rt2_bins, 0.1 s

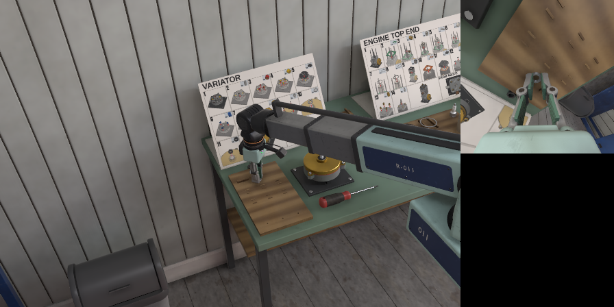R 317 -665 18, 0 0 -100, 68 73 0, 14. Base. Camera 714 546 1120, -20 -76 -62, -94 33 -11

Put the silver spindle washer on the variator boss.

0 128 128 132 128 128 128 164 128 128 128
